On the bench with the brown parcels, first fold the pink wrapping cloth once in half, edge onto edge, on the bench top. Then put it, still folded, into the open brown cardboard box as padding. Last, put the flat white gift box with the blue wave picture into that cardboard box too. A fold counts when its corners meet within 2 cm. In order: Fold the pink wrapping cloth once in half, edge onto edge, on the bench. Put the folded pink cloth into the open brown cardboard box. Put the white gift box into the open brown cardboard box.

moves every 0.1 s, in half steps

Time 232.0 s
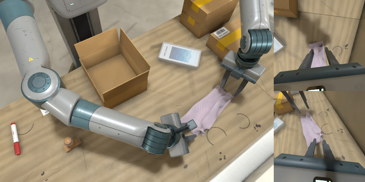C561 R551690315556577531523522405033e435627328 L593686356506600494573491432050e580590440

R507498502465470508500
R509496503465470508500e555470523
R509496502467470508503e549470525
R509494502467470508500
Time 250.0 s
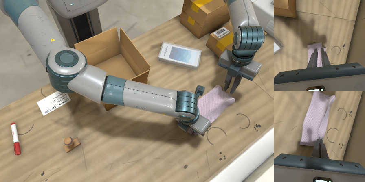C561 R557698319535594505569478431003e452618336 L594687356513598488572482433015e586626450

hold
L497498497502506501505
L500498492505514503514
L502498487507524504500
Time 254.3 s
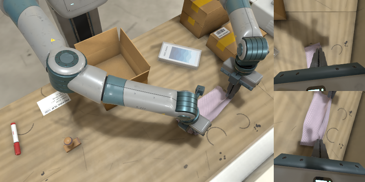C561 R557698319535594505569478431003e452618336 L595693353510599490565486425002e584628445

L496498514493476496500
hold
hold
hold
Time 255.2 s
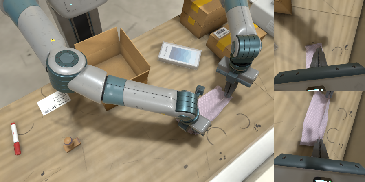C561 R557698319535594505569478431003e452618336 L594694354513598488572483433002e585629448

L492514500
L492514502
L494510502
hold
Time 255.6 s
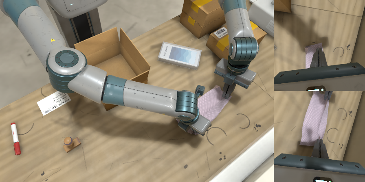C561 R557698319535594505569478431003e452618336 L593697354513598488572483433003e585630448

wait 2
R499496502 L499496502
R499496504 L499494504
L501498504
R499500504 L501504504500498500500
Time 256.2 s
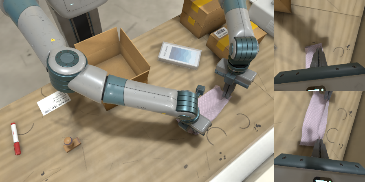C561 R557698319535594505569478431003e452617337 L594696354513598488572483433003e585630448

L499508502503498503500
L497506503507500508510
L495504504509500510500
L492502507511500509510
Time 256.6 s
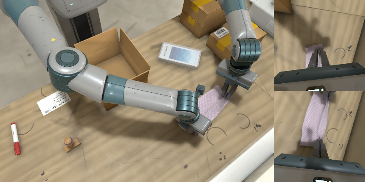C561 R557698319535594505569478431003e452618337 L594698355509599491573487433013e584631446

L488496508511500509500
L484496511509500510510
L486496510507500508500
L486498510
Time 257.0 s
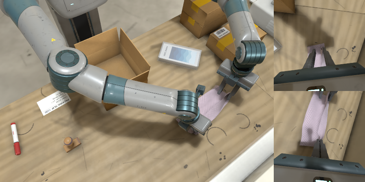C561 R557698319535594505569478431003e452618337 L592698356503600497574495432032e583630444

hold
L495496506
L497490503
L498482501
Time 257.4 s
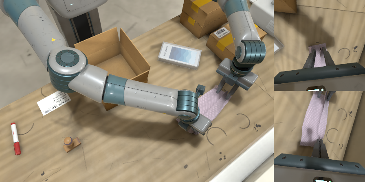C561 R557698319535594505569478431003e452618337 L591698357502600497574496432032e583630444

L498478499
L498478499
L498484501
hold
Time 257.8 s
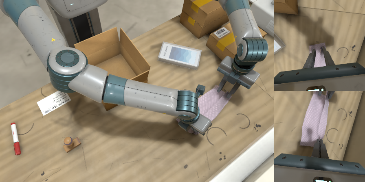C561 R557698319535594505569478431003e452618337 L591695357502600497574496432032e584629444

hold
hold
L496496501
L496494501
L493494504
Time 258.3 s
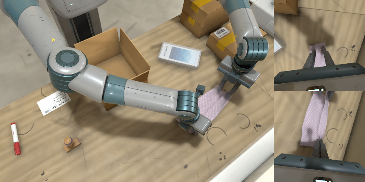C561 R557698319535594505569478431003e452618337 L591694357502600497574496432032e584628444

L492496507
L489502512
L489506512
L489508512
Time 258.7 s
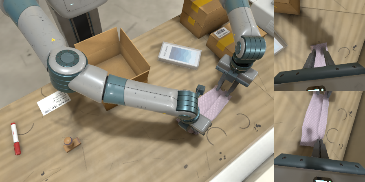C561 R557698319535594505569478431003e452618337 L590694359503600497574496432032e584629446

L488510510
L490512507
L490512507
L493508504
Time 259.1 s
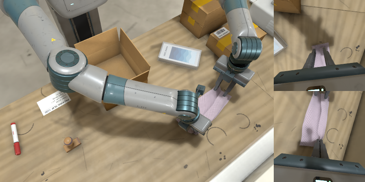C561 R557698319535594505569478431003e452618337 L588697360502600497573496432032e585630447

hold
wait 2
L498500501
L498504501
L500506500
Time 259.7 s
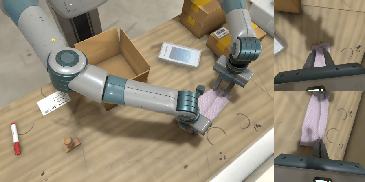C561 R557698319535594505569478431003e452618337 L588697360502600497574496432032e585631447

L502504499
L504502499
L506500498
L505498496
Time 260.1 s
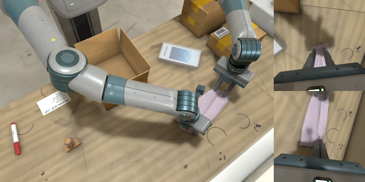C561 R557698319535594505569478431003e452618337 L589698360502600497574496432032e584631447

L505498496
hold
hold
L498496501
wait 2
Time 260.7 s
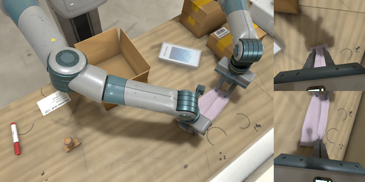C561 R557698319535594505569478431003e452618337 L590698359502600497574496432032e584631447

L498494501
L498492501
L496488501
L497488503
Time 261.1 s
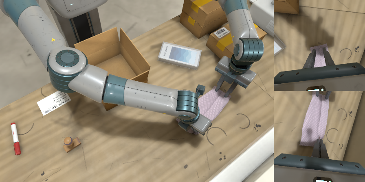C561 R557698319535594505569478431003e452618337 L590697359502600497574496432032e584630447

L495484504
L497482503
L494478502
L494476502
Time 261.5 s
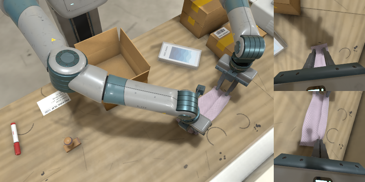C561 R557698319535594505569478431003e452618337 L590694360502600497574496432032e585629447

L494474502
L495474504
L497480503
hold
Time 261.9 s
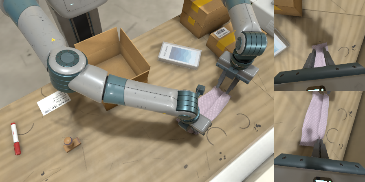C561 R557698319535594505569478431003e452618337 L590691360503600497573496432032e585628447

hold
hold
R495500504
R493500504
R493500504
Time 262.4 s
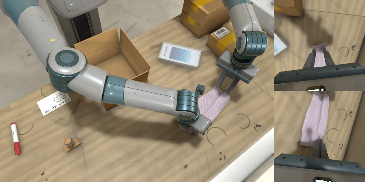C561 R557698319535594505569478431003e452617336 L590691360502600497574496432032e585627447

R493502504500500500510
hold
R497498503500500500511
R500494500
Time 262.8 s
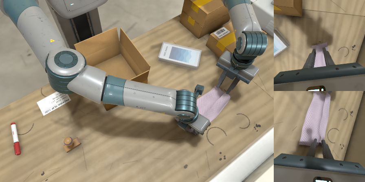C561 R556698320535594505569478431024e451618336 L590691360502600497574496432032e585627447

R503492497500500500515
R507494494
R506494492
R502492493
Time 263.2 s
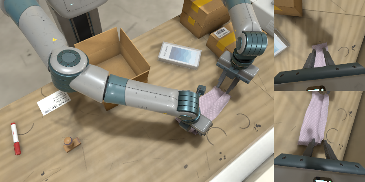C561 R558698319534594505569478431039e453618337 L590691360502600497574496432032e585627447

R499488496
R498484501
R497480503
R495474504
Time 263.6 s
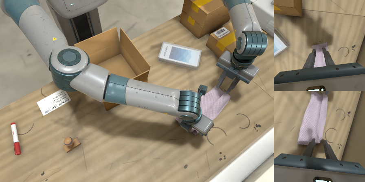C561 R558696318535594505569478431039e453617337 L590691360502600497574496432032e585627447

R495466504
R494456502
R494448502
R494458502
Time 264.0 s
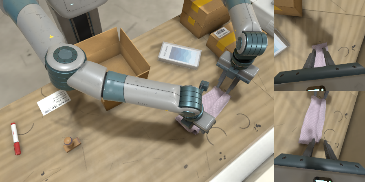C561 R558689318535594505569478431039e452613336 L590691360502600497574496432032e585627447

hold
hold
hold
hold
hold
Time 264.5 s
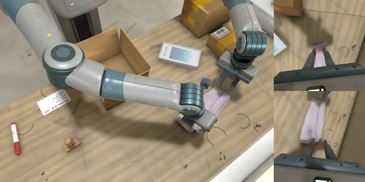C561 R558687318535594505569478431039e452612336 L590691360502600497574496432032e585627447

R496512501506498505495 L499498496
R496528501509496510490 L502500491
R496540501512496513500 L505504488
R497542503512496513500 L507508489
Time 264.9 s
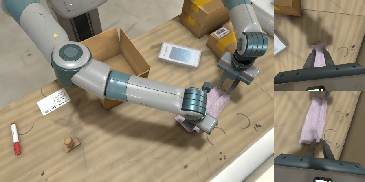C561 R558691318530595510571484432029e457616340 L590691359502600497574496432032e585627446

R495534504 L506510492
R495528506 L501510498
R492524502 L496510501
R494524502 L491510505
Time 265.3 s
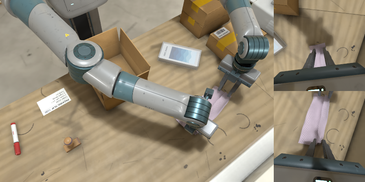C561 R558697319526596513572489432029e462621345 L591693358502600497574496432032e584628445

R494516502 L492512507
L492512507
L493510506
L493506504
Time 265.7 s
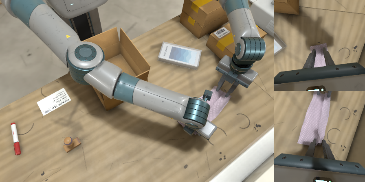C561 R558699319526596513572489432029e462622345 L590696359502600497574496432032e584630446

hold
L496500501
hold
hold
R495492504 L496494501
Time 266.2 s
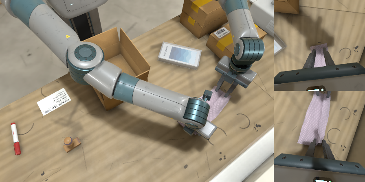C561 R558699318526596513572489432029e462622345 L590697359502600497574496432032e584630446

R495488504 L496490501
R494480502 L498484501
R494470502500500500506 L500482500
R494452502 L500478500
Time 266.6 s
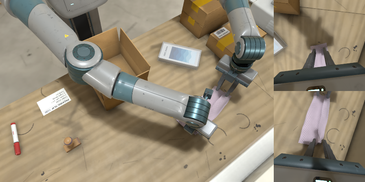C561 R557696318526596513572489432035e462621345 L590695359502600497574496432032e584629446

R490436501500502500507e496460493 L499476498
R475418501501504502500 L498470499
R459404502499508504500 L498468499
R432400503497516511500 L498472501502508499500
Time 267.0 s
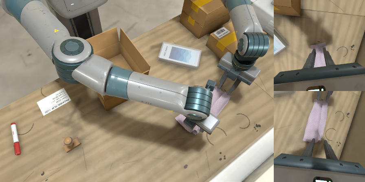C561 R554682318525596512570490430041e457611340 L590690358502600497573496432032e585627446

R408404506495524518500 L498480501502518501505
R392408507494530523500 L500484500502530501500
R385410507495532525500e435414471 L503484497502538501504
R385412507495532526500e443414484 L505484496502544501500
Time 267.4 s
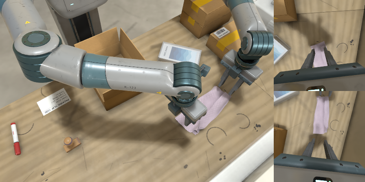C561 R536666319515599504558495419041e443596332 L591687358501600499560498420041e584625445

R385414505497534526503e447416491 L505486496502546501500
R381420500497536524500 L504492499502548501500
R376430491497538520507 L504496499500548500503
R370448478498540515500 L502498499500548500500
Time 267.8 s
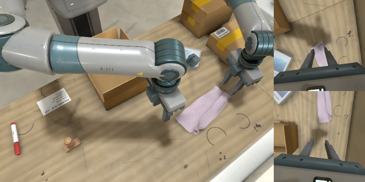C561 R516653319503600500540498408051e431582329 L592686358500600500535500406044e584624443

R368466464500544508508e400472473 L499498498500548500500
R368480456501546504500e391482472 L499498498500548500500
R369486451502546501508e388488475 L501500498499548498503
R369488451502546501500e387494479 L502500499498548499500
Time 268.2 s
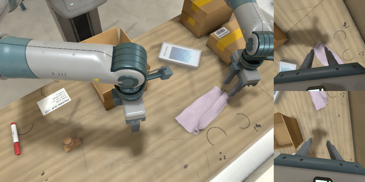C561 R494649311501600499513499401067e411577325 L593687357500600500506500400047e583623442

R371488453502544501508e392494486 L502500501498548501500
R371488453501546502500 L502500501498546501500
R373486452501546502507 L502500499500546500503
R371488453501546502500 L502500499500548500500
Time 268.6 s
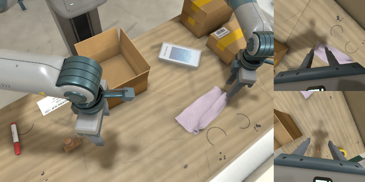C561 R472647302500600500486500401082e391575323 L593687357499600499478499402050e584623443

R373488452500544500509e397504504 L502500499500548500500
R371488453500544500500e400504509 L504502499498548501500
R373486452500544500507e406502513 L504502501498546499500
R376486455501544502500 L504502501498546499500
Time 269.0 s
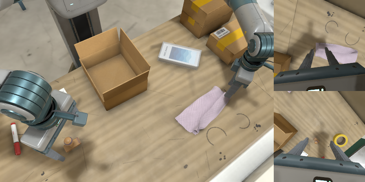C561 R450646294501600500460500408098e371576324 L594688356499600499451498413050e583623442

R385488457501542502500 L502500501499542498503
R407490467501534502500 L502500501500534500500
R432492474501524502500 L502500501500524500500
R463494488 L501500502500514500500
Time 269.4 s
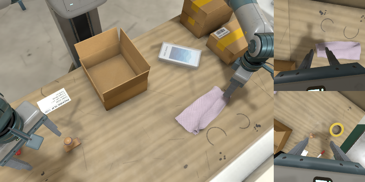C561 R434644288501600500443501418098e359578327 L595688356499600499435499424053e583623442

R484496496500506500503
hold
R499498502 L501498502
hold
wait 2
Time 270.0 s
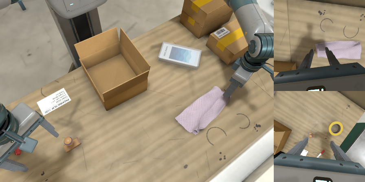C561 R433644287501600500442501419101e357579327 L595688356499600499434499425053e583623442

hold
hold
R501498504
R506498505 L502498506
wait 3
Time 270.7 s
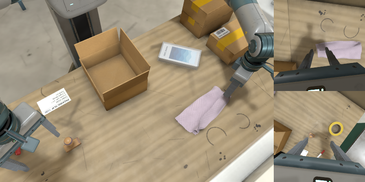C561 R434644287501600500442501419101e358579327 L595688357499600499434499425053e583623442

hold
L498508501497500503503
L496518501493502506500
L497528503
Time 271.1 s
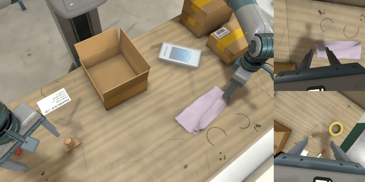C561 R434644287501600500442501419101e358579327 L595690356497600497433496426056e584624443

L495530506
L494530508
L494528508
L496526507
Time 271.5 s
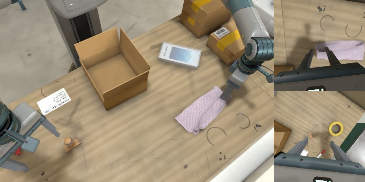C561 R434644287501600500442501419101e358579327 L594695357497600496433495426056e584627444

L496524507
L497522505
L497520505
L499518502
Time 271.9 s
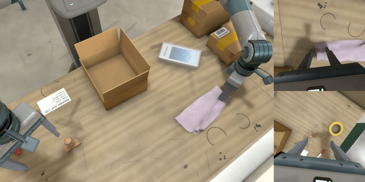C561 R434644287501600500442501419101e358579327 L593699358497600496433495426056e584629445

L499514502
L499512502
L499510502
hold
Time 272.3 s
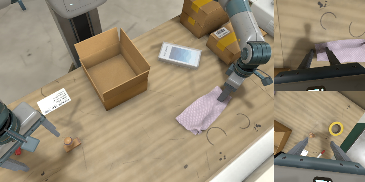C561 R434644288501600500442501419101e358579327 L593701358497600496433495426056e584630445

hold
hold
L496506499
L493506496500500500491
L492506494
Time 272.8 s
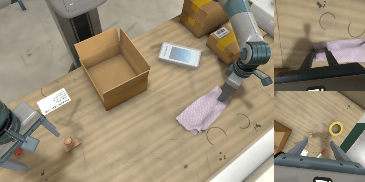C561 R434644287501600500442501419101e358579327 L593701357496600495433494426046e584630445

L492506494502500499490
L489506493
L490506495502500499490
L489504493
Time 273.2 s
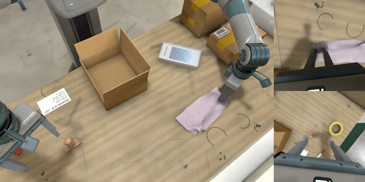C561 R434644287501600500442501419101e358579327 L592701355497600495433494426027e583630443

L490504495502500501490
L489504493
L490506495501500502491
L488506493500500500500
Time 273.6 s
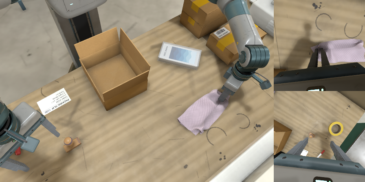C561 R434644287501600500442501419101e358579327 L590700354496600496433494426011e582630441

L488506493500500500494
L491506497502500499495
hold
hold
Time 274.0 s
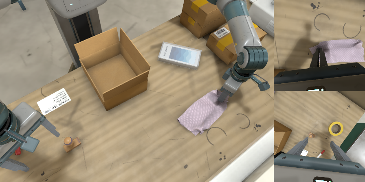C561 R434644287501600500442501419101e358579327 L589701353497600496433495426004e581630440

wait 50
L502504506
L505504511502500499512
L511504516503500497500
L511504517503500497514
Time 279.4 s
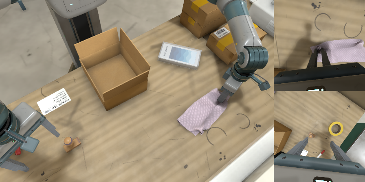C561 R434644287501600500442501419101e358579327 L590701353497600497433496426016e581630441

L514504519
L514504519500500500513
L514504519
L511506516499498502511
